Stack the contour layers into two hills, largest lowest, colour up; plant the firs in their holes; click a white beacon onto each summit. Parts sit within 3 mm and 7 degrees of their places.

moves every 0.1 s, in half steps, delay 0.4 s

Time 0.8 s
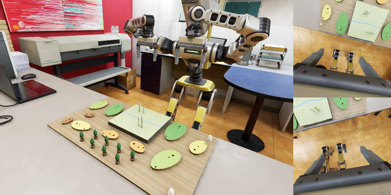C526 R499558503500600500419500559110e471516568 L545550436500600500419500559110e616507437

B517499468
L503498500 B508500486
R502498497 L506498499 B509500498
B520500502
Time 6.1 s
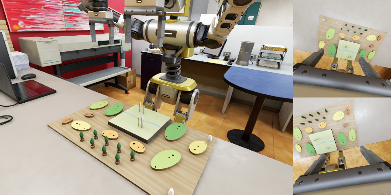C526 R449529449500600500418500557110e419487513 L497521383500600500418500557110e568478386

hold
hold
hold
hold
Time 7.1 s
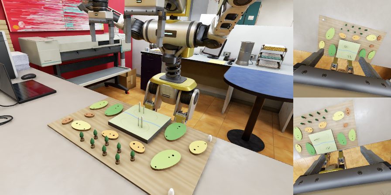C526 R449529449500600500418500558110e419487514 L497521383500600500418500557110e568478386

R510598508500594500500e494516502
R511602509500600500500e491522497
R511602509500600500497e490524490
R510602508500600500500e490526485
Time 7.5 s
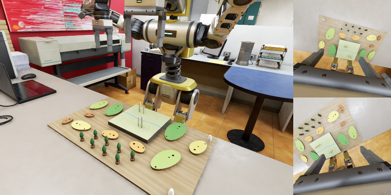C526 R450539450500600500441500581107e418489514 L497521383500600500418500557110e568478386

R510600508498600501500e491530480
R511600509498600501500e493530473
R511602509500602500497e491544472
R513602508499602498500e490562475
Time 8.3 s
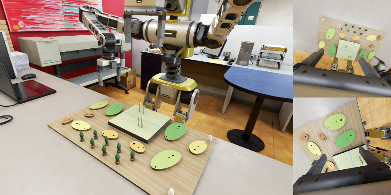C526 R454584453500600501576500565101e414502507 L497521383500600500418500557110e568478386

R508560504498560501497
R505540504498542501497
R501522502500526500497
R500510500
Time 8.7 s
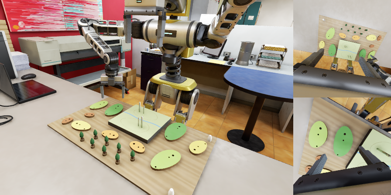C526 R457606455500600501600500499101e413517502 L497521383500600500418500557110e568478386

hold
hold
hold
hold
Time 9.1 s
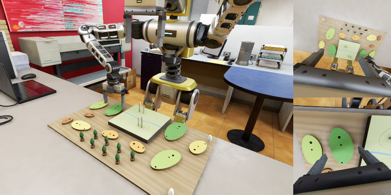C526 R458615456500600500594500465098e414525501 L497521383500600500418500557110e568478386

R500508500
R500520500
R500534500e504514488
R500540500e504516488
R500532500e503514491
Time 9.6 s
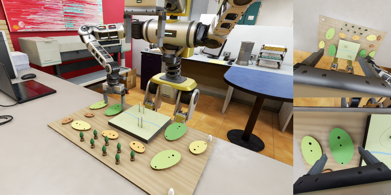C526 R458616456500600500594500465098e414525501 L497521383500600500418500557110e568478386

R501522502
hold
hold
R500500500498502501476
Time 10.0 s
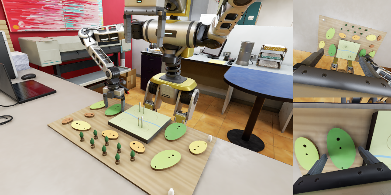C526 R458623456500600501594500465098e415528498 L497521383500600500418500557110e568478386

hold
R500500500500500500500
hold
hold
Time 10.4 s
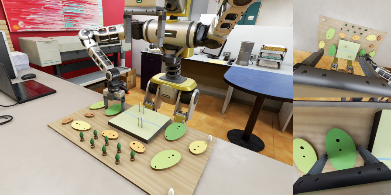C526 R458625456500600500594500465098e415529498 L497521383500600500418500557110e568478386

hold
hold
hold
hold
hold
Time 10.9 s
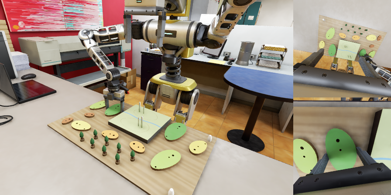C526 R458625456500600500593500464084e415529498 L497521383500600500418500557110e568478386

R502484499500498500500
R508466497500494500500
R525448490500478500500
R546434483500460500500
R568422475500444500500e511458442
R583418469502432499500e524454418
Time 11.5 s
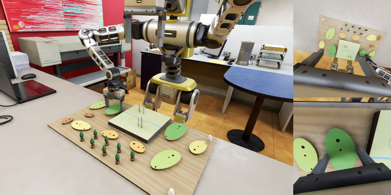C526 R458623456500600500594500465083e415529498 L497521383500600500418500557110e568478386

R595430466502422499500e538460401
R603450463500414500500e554470392
R601476464500416500500e562486396
R592498468500424500500e566504409
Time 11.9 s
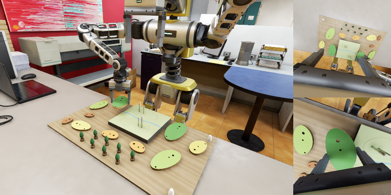C526 R470608451500600499600500499083e416522491 L497521383500600500418500557110e568478386

R577510474500438500500e559510430
R560512478499452498500e546508451
R539510486501468497500
R523506491500480500500
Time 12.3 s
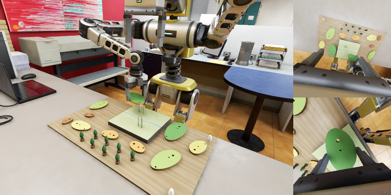C526 R491599443499600500582500558083e427515468 L497521383500600500418500557110e568478386

hold
R503500498499498498500
R500500500
R498500501500500500500
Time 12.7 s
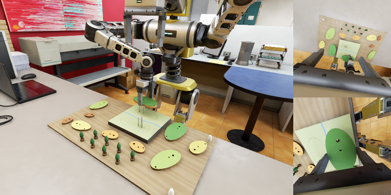C526 R503601440500600500559500581083e438517457 L497521383500600500418500557110e568478386

hold
R500500500
hold
hold
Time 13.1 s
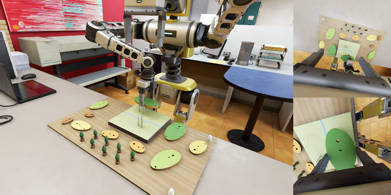C526 R504601439500600500557500582083e439518456 L497521383500600500418500557110e568478386

R500508500
R500516500
R500522500
R500524500
R500530500
R500538500
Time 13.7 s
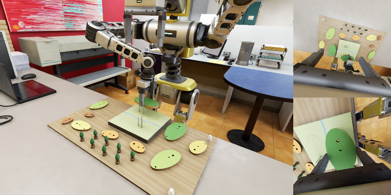C526 R504602439500600500557500582083e439518455 L497521383500600500418500557110e568478386

R500544500
R500546500
R500540500
R500530500
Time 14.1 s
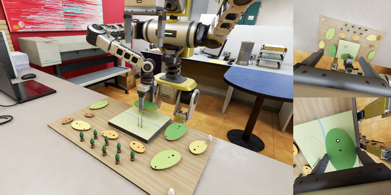C526 R504609439500600500557500582083e441524455 L497521383500600500418500557110e568478386

R500514500
hold
hold
R500500500500500500511 L505510504500490500500
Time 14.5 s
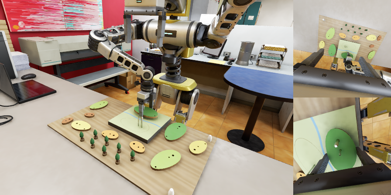C526 R504617439500600500557500582083e442529455 L497521383500600500418500557110e568478386

R500498500 L510522508500478500500
R500486500 L521542512500460500500
R497466499 L530562518500442500497
R488438504500506500500e481454508 L539582524500424500500
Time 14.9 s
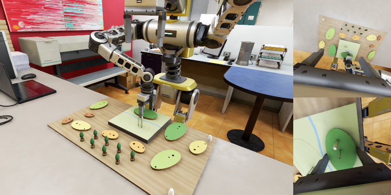C526 R504619439500600500557500582083e442530455 L497521383500600500418500557110e568478386

R474424511500518500500e466442521 L545594527500410500500
R438452526500542500500 L548600530500404500500e540510494
R406488540502564499497 L549602532501402502496e534508496
R389510547502574499500 L547602533501402502500
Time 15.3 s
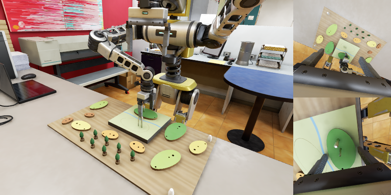C526 R503614439500600500557500582094e440524456 L502532387500600500403500523107e575481384

R388520548501574502500 L549602532502402499500
R388522548501574502500 L548600530502402499500
R388520548501576502500 L548600530500402500497e512546482
R388520546500576500500e467512635 L549602532500402500500e516572474
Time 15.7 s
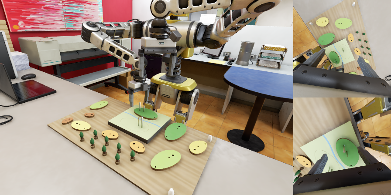C526 R491605444500600500578500562092e429519466 L511552392500600500408500461103e582482383

R390520544500574500497e482514632 L550602531500402500500e523588474
R395520546501568502500 L548600530500402500500e525598480
R402518541501562502500 L546600531500404500496e527596486
R421514533501552502500 L544594528500408500500e525590495
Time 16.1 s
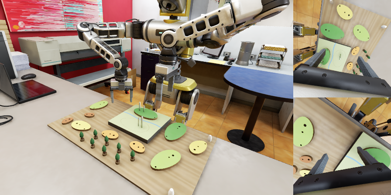C526 R466609455500600500600500509091e415520494 L522574399500600500458500409100e585489380

R438510526501542502500 L540586526500416500500e527586503
R459508518500528500500 L534570521500432500500e525570507
R475504510500516500500 L527554515498446501500
R488502504 L517536510498464501500
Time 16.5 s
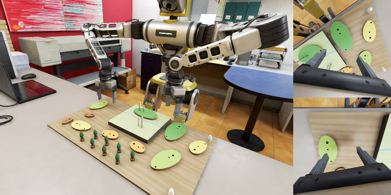C526 R441614465500600500588500453088e413522522 L534599407500600501537501407096e591514376

L510522508500478500500
L504510502
hold
hold
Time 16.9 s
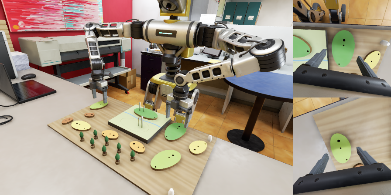C526 R433615469500600500578500438088e414521527 L541614411500600500576500435096e596526377

hold
hold
R500510500500502500500 L500510500
R501520502 L500520500
R500534500 L499532498
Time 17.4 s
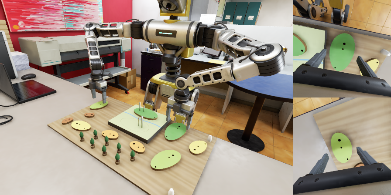C526 R433615469500600500578500438088e414521526 L541616412500600500580500440096e596527378

R500540500 L499540498
R500534500 L500534500
R500522500 L501522502
L500510500
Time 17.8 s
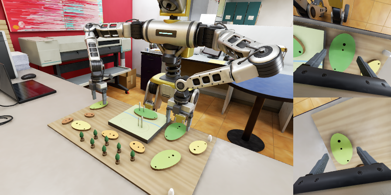C526 R433620469500600500578500437088e414523524 L541620412500600500580500440096e595530378

Le492496498
R500500500
R500500500500500500474 L500500500500500500482
hold
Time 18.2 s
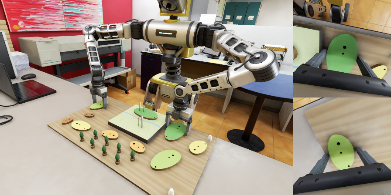C526 R433625469500600500578500437088e414525522 L541625412500600500580500440096e594533378

hold
hold
hold
hold
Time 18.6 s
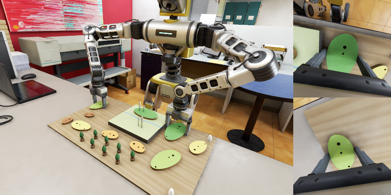C526 R433625469500600500578500437072e414525522 L541625412500600500580500440096e593532378

hold
hold
hold
hold
L500486500
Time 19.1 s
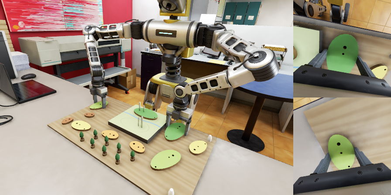C526 R433625469500600500578500437072e414525522 L541625412500600500580500440089e593532378

L497468499
L490440500499508498500
L478418500499520498500
L454414500500542500500
L428422501502564499500e429444486
L411438501502580499500e406450490
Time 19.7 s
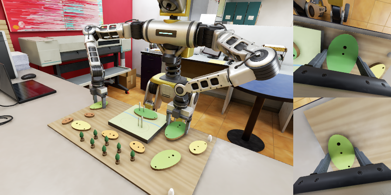C526 R433625469500600500578500437072e414525522 L541622412500600500580500440089e594531378

L401456500500586500500e400460499
L399476502499588503500
L402492502501588502500
L409504502500582500500
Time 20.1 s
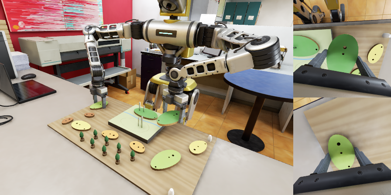C526 R433625469500600500578500437072e414525522 L532604412500600500558500419089e586520375

L418512501498574501500
L434514499499560503500
L450512501501546502500
L466508499501532502500
